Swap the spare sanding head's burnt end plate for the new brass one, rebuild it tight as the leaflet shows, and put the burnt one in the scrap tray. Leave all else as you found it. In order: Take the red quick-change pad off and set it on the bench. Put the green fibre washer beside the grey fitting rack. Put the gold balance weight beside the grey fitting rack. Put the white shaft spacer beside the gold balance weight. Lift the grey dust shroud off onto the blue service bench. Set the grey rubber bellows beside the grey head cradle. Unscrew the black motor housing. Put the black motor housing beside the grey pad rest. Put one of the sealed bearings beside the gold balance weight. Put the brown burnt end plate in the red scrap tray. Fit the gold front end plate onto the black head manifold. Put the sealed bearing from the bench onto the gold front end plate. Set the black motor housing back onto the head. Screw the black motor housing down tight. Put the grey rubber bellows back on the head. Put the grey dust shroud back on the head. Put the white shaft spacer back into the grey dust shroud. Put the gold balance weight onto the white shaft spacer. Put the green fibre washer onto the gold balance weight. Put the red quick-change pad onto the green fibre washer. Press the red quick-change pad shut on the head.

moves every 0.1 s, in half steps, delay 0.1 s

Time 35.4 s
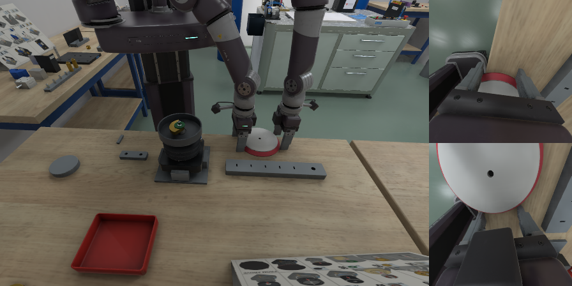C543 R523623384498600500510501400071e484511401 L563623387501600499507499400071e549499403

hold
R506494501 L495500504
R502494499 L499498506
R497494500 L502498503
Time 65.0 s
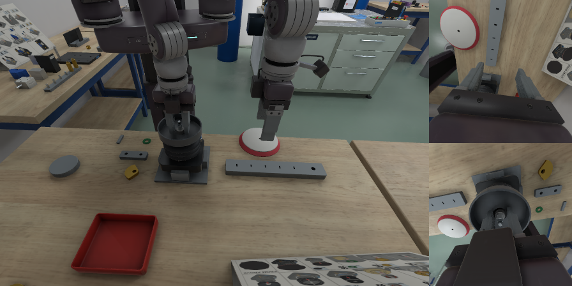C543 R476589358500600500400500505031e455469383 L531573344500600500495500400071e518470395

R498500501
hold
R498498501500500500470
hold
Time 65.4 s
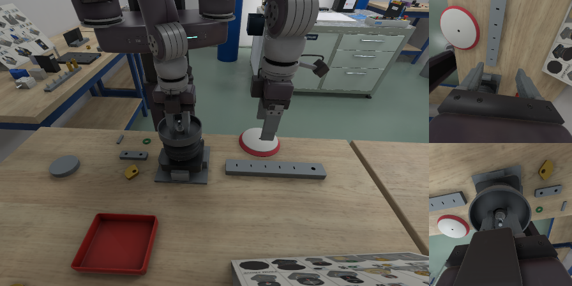C543 R476589359500600500400500505031e455469383 L531573344500600500495500400071e518470395

hold
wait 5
R498498501
R498496501
R498492501
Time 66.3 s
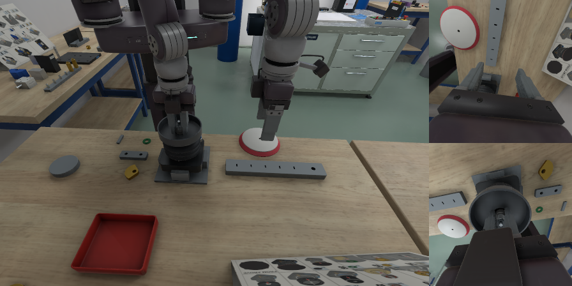C543 R477589358500600500400500505021e455469383 L531573344500600500495500400071e518470395

R498490501
R498490501
R500488503
R500486503
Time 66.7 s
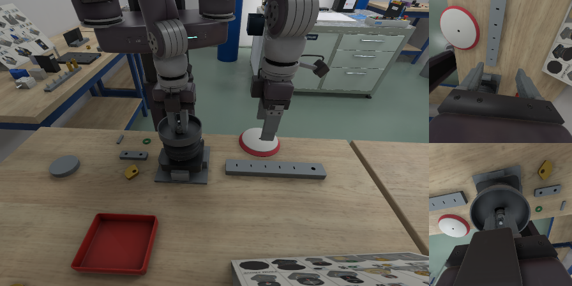C543 R477587358500600500400500505021e455468383 L531573344500600500495500400071e518470395

R498486501
R500488500
R500488500
R497486500
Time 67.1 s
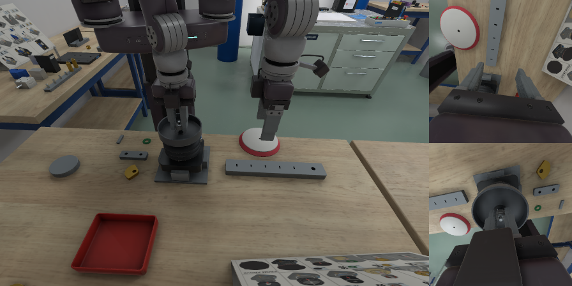C543 R477585358500600500400500505021e454466384 L531573344500600500495500400071e518470395

R497486500
R498486501
R498488501
R498488501
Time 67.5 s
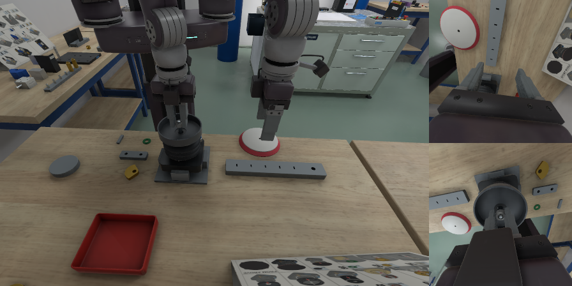C543 R477582358500600500400500505021e453465385 L531573344500600500495500400071e518470395

R498488501
R498486501
R500486503
R498488504
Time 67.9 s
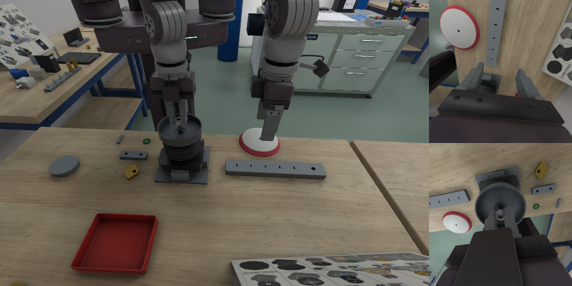C543 R477580358500600500400500505021e452463386 L531573344500600500495500400071e518470395

R497488502
R498488501
hold
hold
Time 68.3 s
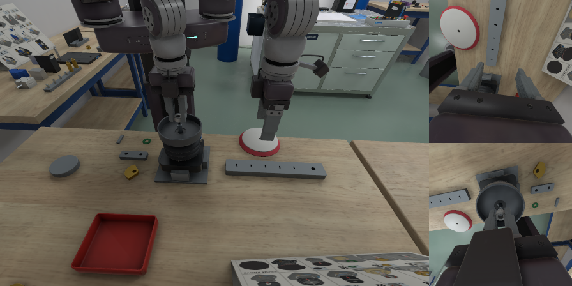C543 R477577358500600500400500505021e451461387 L531573344500600500495500400071e518470395

hold
R477500500 L485496504
R452500497 L471494505
R425500492 L455496510
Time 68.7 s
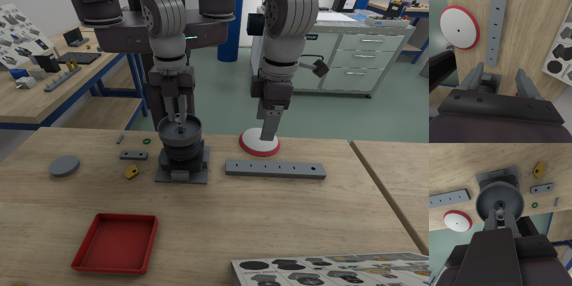C543 R475577358500600500400500505021e451461386 L530573344500600500495500400071e517470395

R409502490 L444498513500500500504
R404502491 L438500518
R407502491 L439500520
R406502490 L442500520
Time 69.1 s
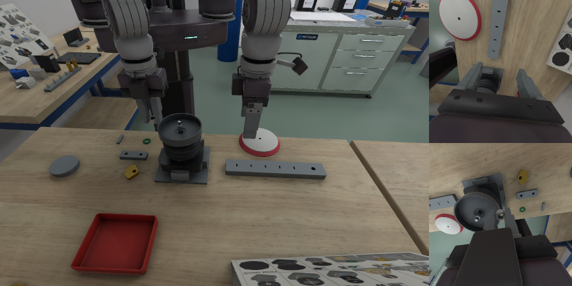C543 R458578356501600500400501505021e441458383 L519573346501600500495500400075e512467396

R401500491 L445500517
R401498491 L442498517
R405498488 L442496517500500500504
R406506490 L444496519
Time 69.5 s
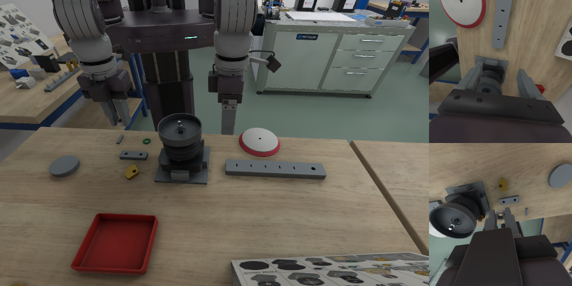C543 R438578353501600500400501505021e429457380 L507574350501600500495500400075e505465398

R411516490 L446498519
R431540493 L444496516
R454566496 L442496517
R475580497498500501500 L442498517
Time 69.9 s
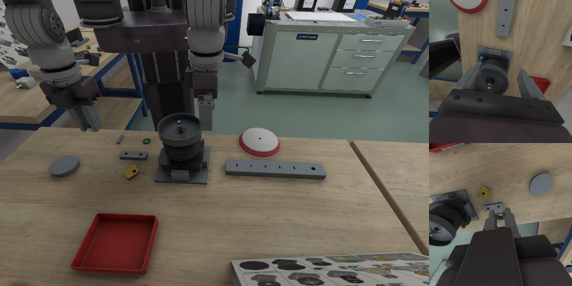C543 R420583351501600501400501505021e417460375 L495573353501600500495500400079e498464399

R489586499 L445500517500500503504
R496590498 L446502519
R499594498 L449506519
R498586501 L463518514
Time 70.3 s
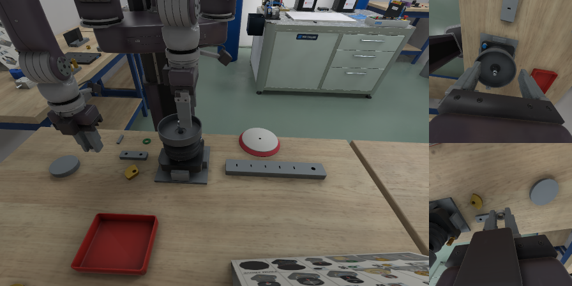C543 R416601350500600501400500505021e415475365 L483573356501600500495500400083e491463401

R497574502 L479530509
R498558501 L491530505
R500542503 L495524504500500500503
R502520503 L500512503
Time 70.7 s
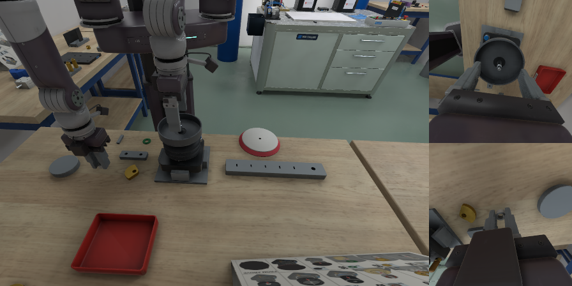C543 R415617349500600500400500505021e415491360 L477579358501600500495500400083e487466400

L501504504500500500494
R501498502
hold
hold
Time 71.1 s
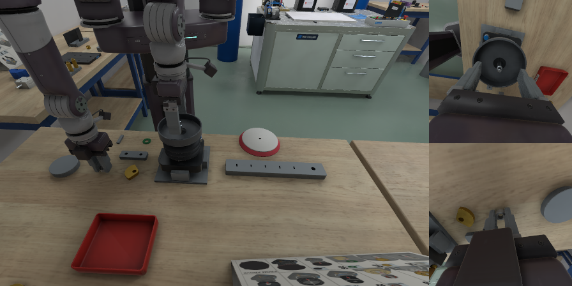C543 R415620349500600500400500505021e415494360 L476581358501600500495500400080e487468399

hold
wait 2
R504498505 L505498504
hold
hold
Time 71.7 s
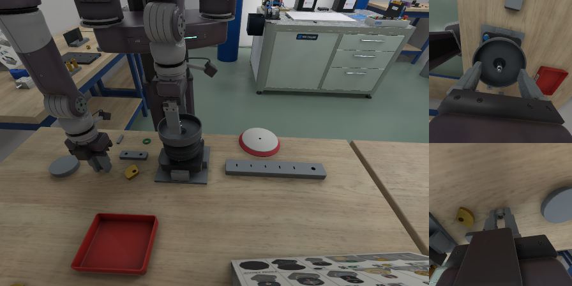C543 R416620349500600500400500505021e415494361 L477581358501600500495500400080e487468399

hold
hold
R501500502
R501502502
R501504502
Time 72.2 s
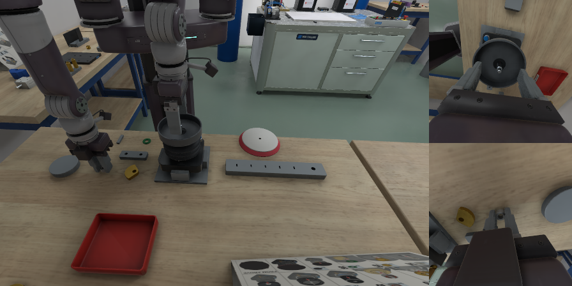C543 R416621349500600500400500505021e415494361 L477581358501600500495500400080e487468399

R500504503
R500504503
R500504503
R501504504
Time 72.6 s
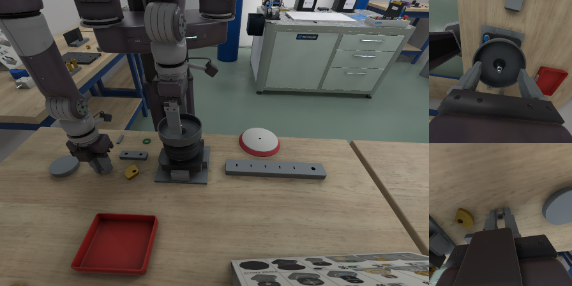C543 R416622349500600500400500505021e415495361 L477581358501600500495500400080e487468399

R502502503
R502504503
R501504502
R501498502
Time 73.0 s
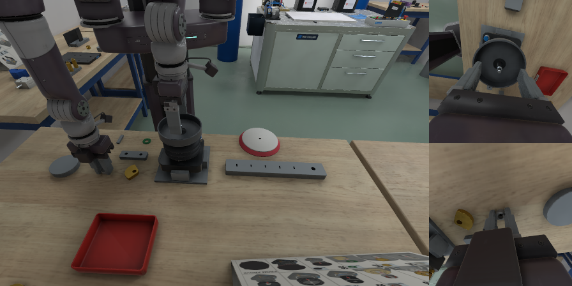C543 R416623349500600500400500505021e415496360 L477581358501600500495500400080e487468399

hold
hold
hold
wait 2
R501498504500500500515
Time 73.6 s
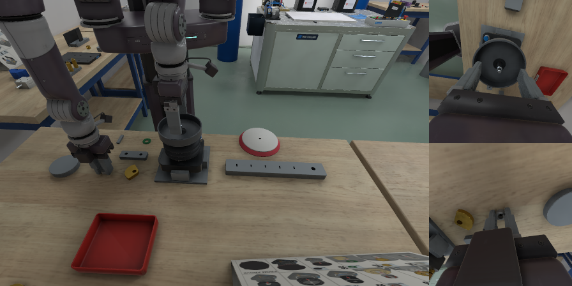C543 R416623349500600500400500505021e415496360 L477581358501600500495500400080e487468399

hold
R501498502
hold
hold
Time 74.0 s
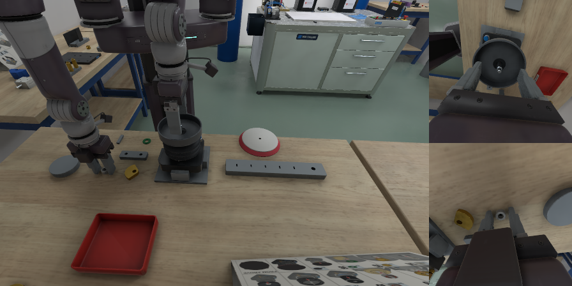C543 R416623349500600500400500505036e415496361 L477581358501600500495500400080e487468399

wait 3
L501508504500500500505
L501518504
L501524504
L501522504498500501500
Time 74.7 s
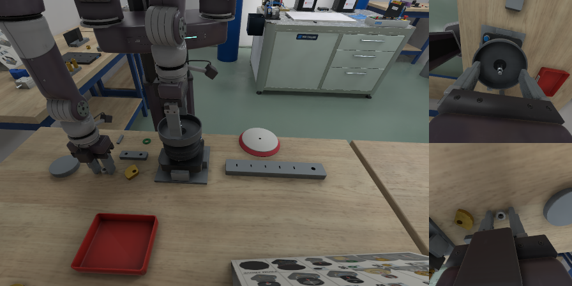C543 R416623349500600500400500505036e415496361 L477583358501600500495500400085e487469398

L499522506
L500520503
L500512503
hold
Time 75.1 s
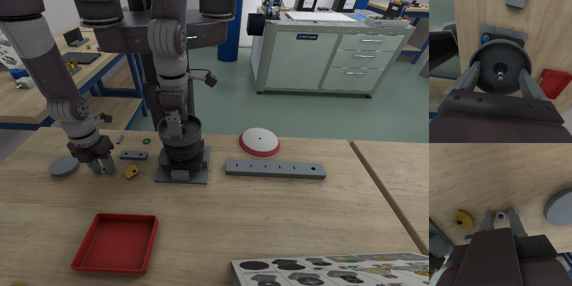C543 R416623349500600500400500505036e415496360 L477588359500600500495500400085e486472396

hold
L501498502
L501498502500500500510
hold
hold
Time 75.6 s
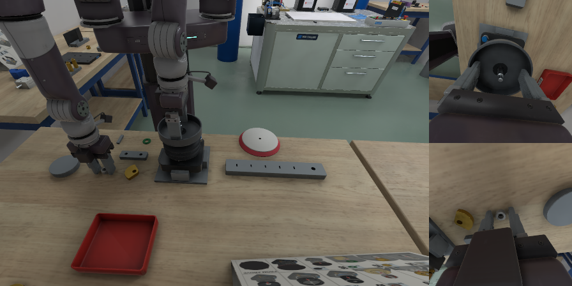C543 R416623349500600500400500505036e415496360 L477588359500600500495500400089e486473396

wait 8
L500496503
hold
L501494502
L501492502
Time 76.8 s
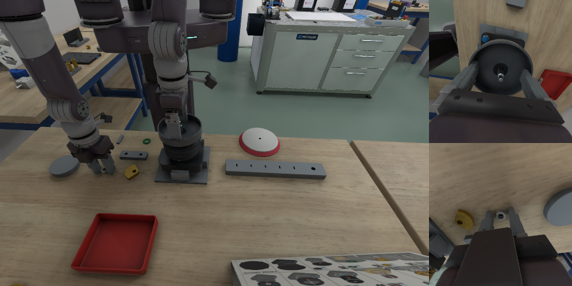C543 R416623349500600500400500505036e415496360 L477588359500600500495500400092e486473396

L501490502
L500488503
L501490504
hold
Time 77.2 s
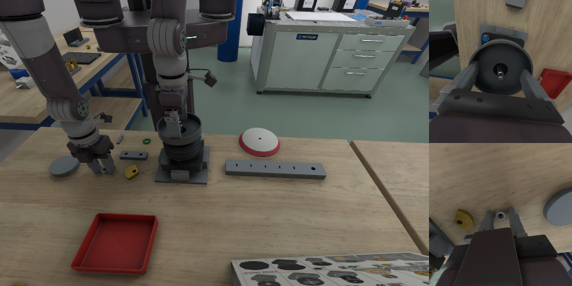C543 R416623349500600500400500505036e415496361 L476587359500600500495500400092e486472397

hold
hold
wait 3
L501494502
L503488500
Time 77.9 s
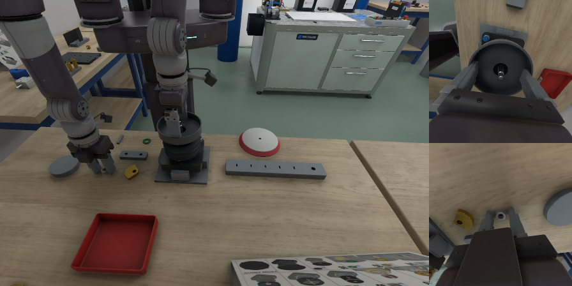C543 R416623349500600500400500505036e415496360 L476587359500600500495500400092e486471397

L503486500
L501486502
L501480504
L501474504
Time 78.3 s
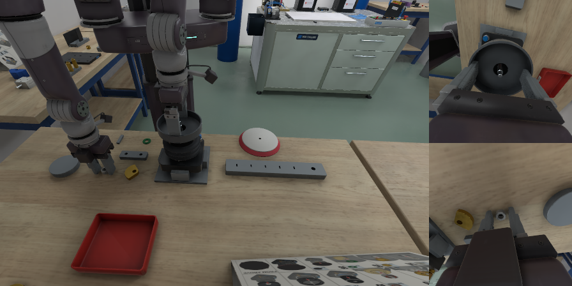C543 R416623349500600500400500505036e415496360 L477584358500600500495500400092e487470398

L502470503
L502466503
L501466502
L501468502
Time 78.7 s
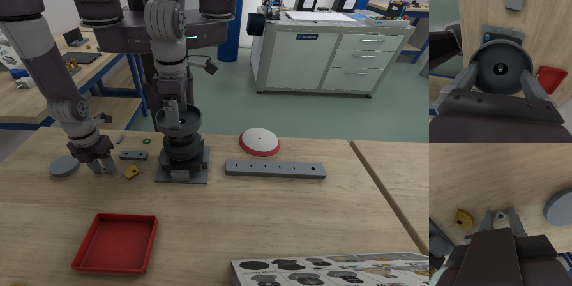C543 R416623349500600500400500505036e415496360 L477579359500600500495500400092e487466400

L502470503
L502472503
L501482502
hold
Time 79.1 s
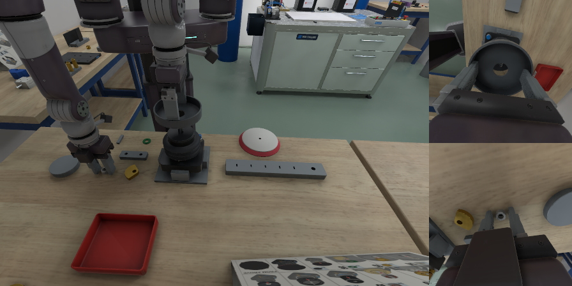C543 R416623349500600500400500505036e415496360 L477573359500600500495500400092e488462403

L501498502
hold
hold
R502480503 L519498505
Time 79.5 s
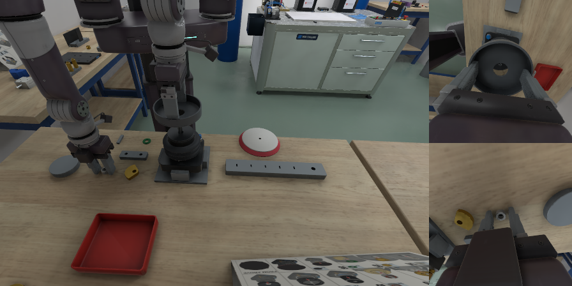C543 R416623349500600500400500505036e415496360 L477572358500600500495500400092e488462403

R502460503 L539498508
R502442503 L560500512
R504432505 L574502513
R508426504 L581504516
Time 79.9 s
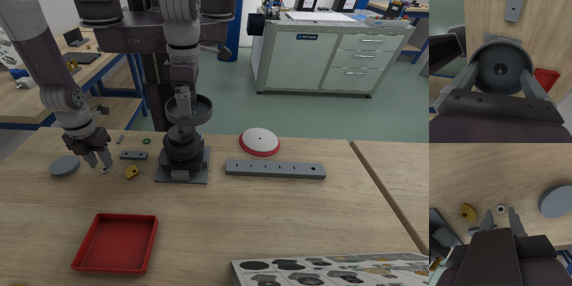C543 R416614350501600500400501505036e415489362 L486572360500600500495500400092e492461403

R514428505500498500500 L582506517
R518444506500488500500 L583504519500500500500
R519466508500478500500 L582502517
R521480507503472500500 L579500514
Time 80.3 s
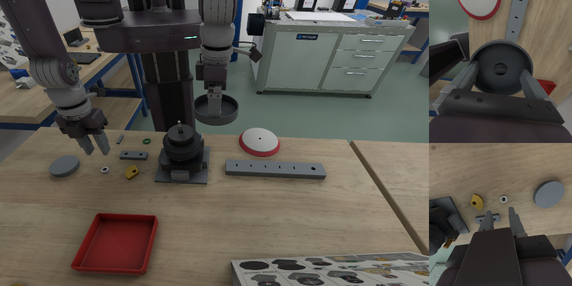C543 R419601350501600499400501499036e417476366 L503573363499600500495500400092e502460404

R521484504503468500500 L575502512
R522488506500468500500 L578504513
R523490507499468498500 L581506513
R526492508500468500500 L581506513
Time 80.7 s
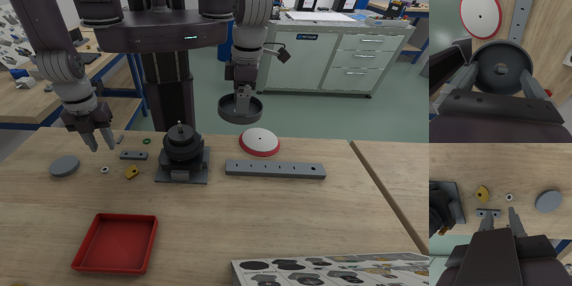C543 R423598351500600500403500476036e420473368 L520574365499600500495500400092e511460405

R529492511500468500500 L580506511
R529494511500468500500 L580504509
R527494509500468500500 L583502509
R527494509500468500500 L583502512
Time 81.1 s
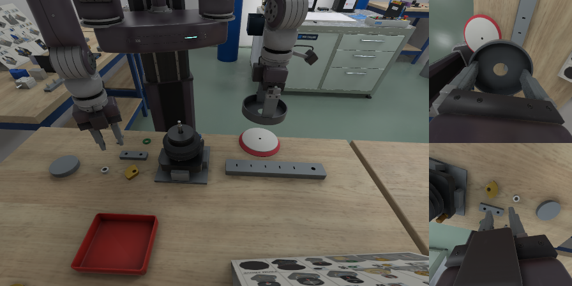C543 R429597353500600500411500454036e425472370 L537576367499600500495500400092e521462405

R526492510500468500500 L580504511
R527492509500468500500 L578504515
R526492508499468498500 L578500515
R526492508499468498500 L578504515
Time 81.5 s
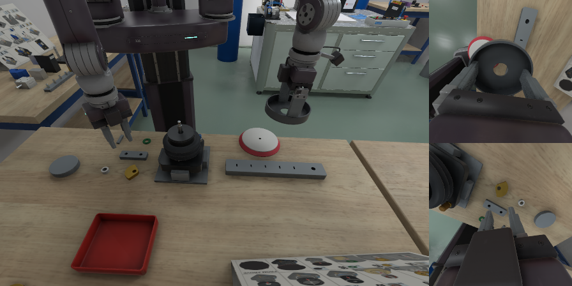C543 R435596354500600500425500434036e429471372 L554577370499600500495500400092e531464407

R527490509500468500500 L576514517
R527490509500468500500 L573530512
R527490509502468499500 L566542507
R529492508502468499500 L551558503
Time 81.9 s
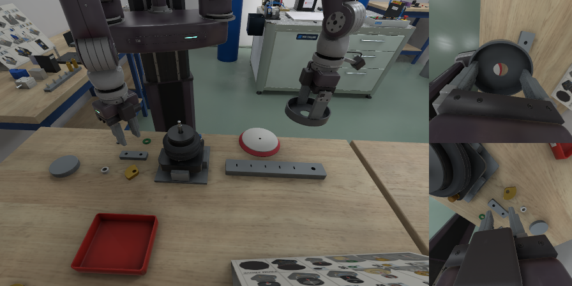C543 R441594356500600500443500418036e434470374 L570582372499600500495500400092e541470408

R529492508500468500500 L536570505
R527492509500468500500 L526578508
R526492510500468500500 L522580508
R526492510500468500500 L518578506
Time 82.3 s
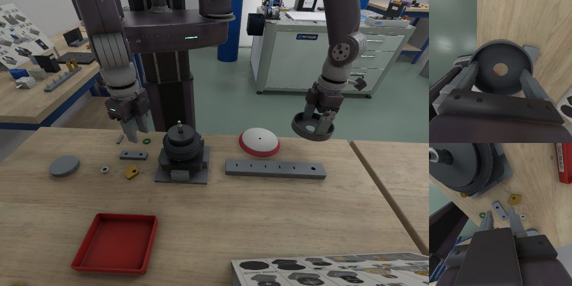C543 R448593358500600500464500407036e438469376 L578597373499600500495500400092e549483406

R526490510500468500500 L516572505
R526492510500470497500 L514566505
R522494508500474497500 L514560505
R515496506500480500500 L510550503
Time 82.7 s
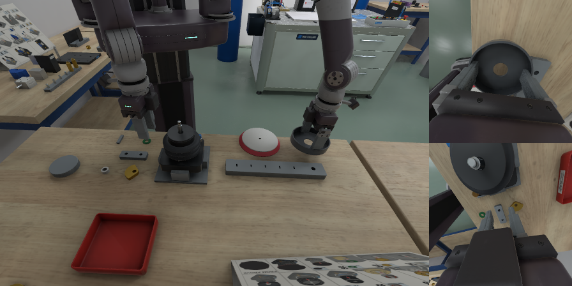C543 R454591359500600500486500401036e442468379 L582613374499600500495500400092e554497404

R510496503500486500500 L507538502
R504498502500492500500 L501518502
L498504501
R497498502
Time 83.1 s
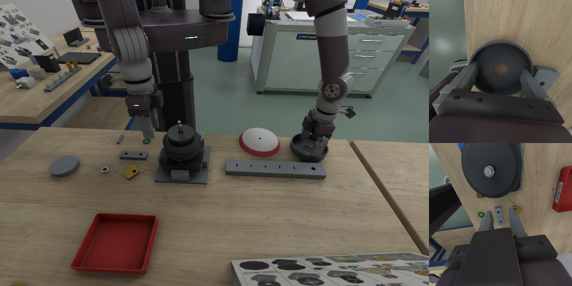C543 R456591360500600500495500400036e443467380 L584620375499600500495500400092e555505404

hold
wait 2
R496500501 L497496500
L494496499
hold
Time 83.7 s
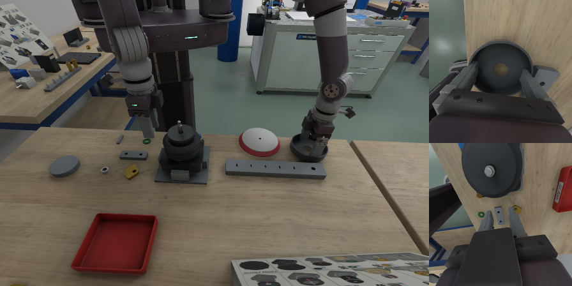C543 R456591360500600500496500400036e443467380 L583620375500600500495500400092e555505404

R496498501
hold
hold
hold
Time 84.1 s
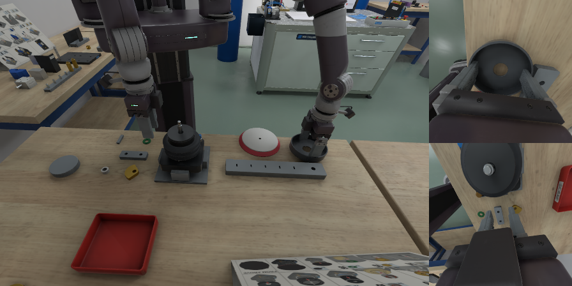C543 R456591360500600500495500400036e443467380 L583620374500600500495500400092e555505404

L497498500
L496500501
L496502501
hold
L498502501
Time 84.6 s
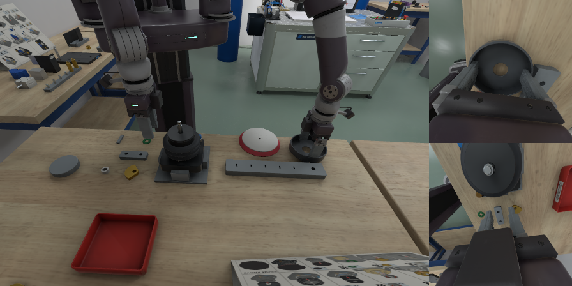C543 R455591360500600500495500400036e443467380 L583620374500600500495500400092e555506404

L497504502
L498498501
hold
L498498501
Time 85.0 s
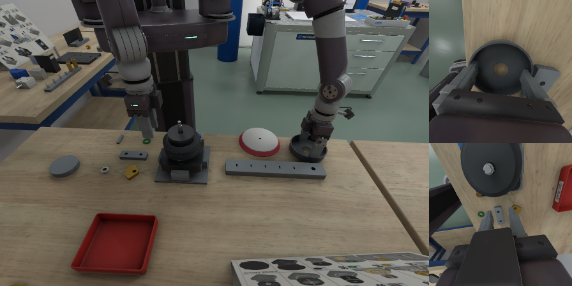C543 R455591360500600500495500400036e443467380 L583620374500600500495500400092e555506404

hold
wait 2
L497498502500500500490
L497498502500502500490
hold
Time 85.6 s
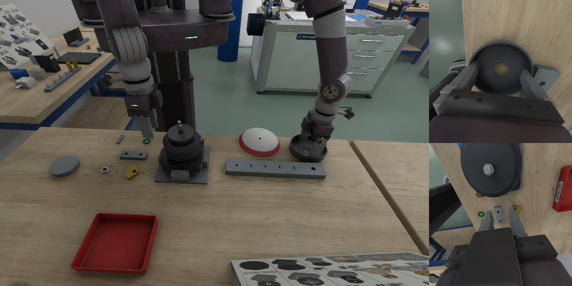C543 R455591360500600500495500400036e443467380 L583620374500600500495500400082e555506404

hold
hold
hold
R498500501 L497474500500500500503
R501504502 L497448500
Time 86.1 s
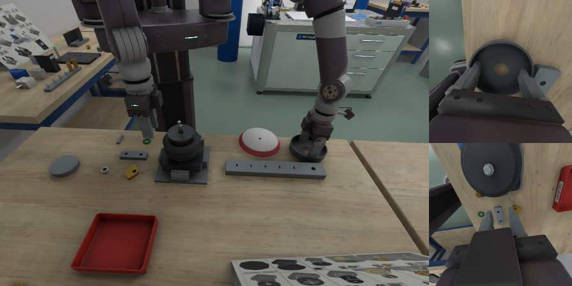C543 R456591360500600500495500400036e443467380 L583620374500600500494500400082e555506404

R501506502 L494422499500500500495
R501508502 L486410501500500500490
R503510500 L462420497
R503510500 L436444489500498500495
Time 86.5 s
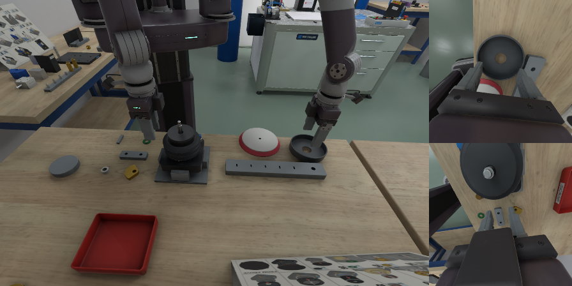C543 R456592360500600500496500400036e444469379 L581604374500600499494499400075e553493405

R503508500 L415470485
R503506500 L402486482501500502495
R504508502 L400492482
R504510502 L401490481500500500494
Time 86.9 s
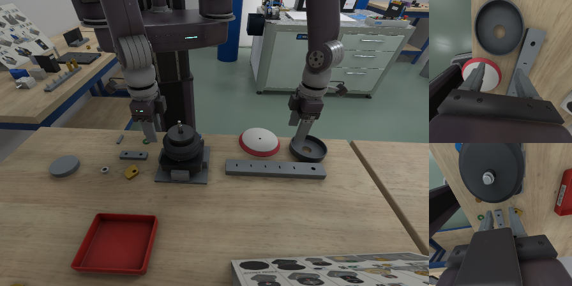C543 R457594360500600500496500400036e445471379 L566599371500600500495500400065e543483402

R504510502 L403492479
R503508500 L404496481500500503495
R503506500 L405496483
R504506502 L404494484500500500494
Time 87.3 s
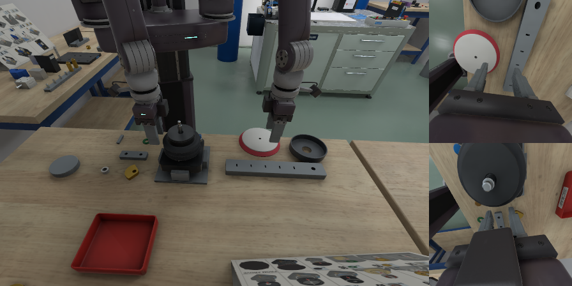C543 R459597359500600500495500400036e447473378 L543598366500600500495500400054e531479398

R502508503 L402492485500500500500
R500510503 L402490485500500503495
R500510503 L402490482500500503500
R500508503 L404492481500500500495
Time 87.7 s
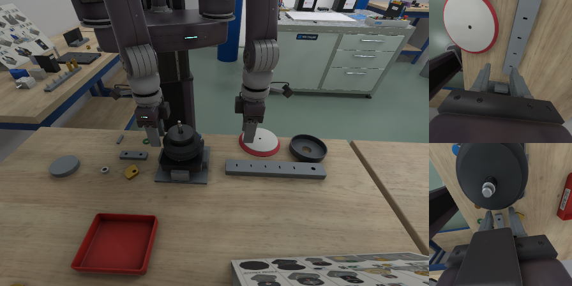C543 R459599360500600500496500400036e448475377 L523596363500600500496500400043e518477395

R500508500 L404494481
R500510500 L404498484
R498510501 L413514489
R498508501 L429530494
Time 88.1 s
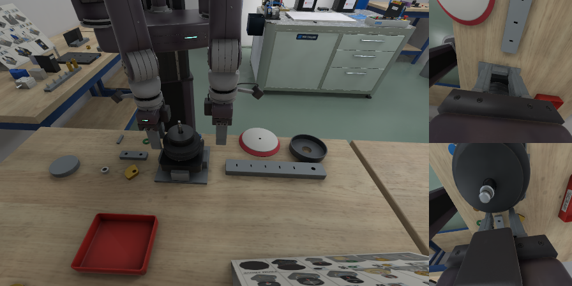C543 R459601360500600500496500400036e448477377 L504596359501600500496500400038e504477393

L449534499
R500504503 L467530500500500503503
L484516502
L494504502498500501495
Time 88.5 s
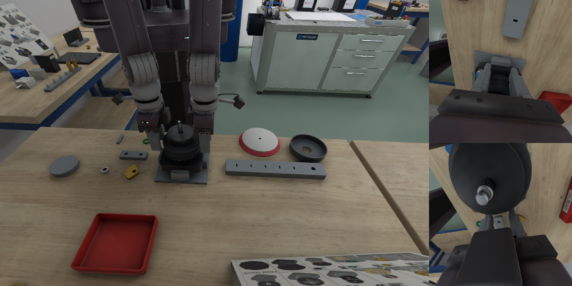C543 R459603360500600500495500400036e448478376 L494602358500600500496500400041e497483390

hold
hold
hold
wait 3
R501498502 L502500503
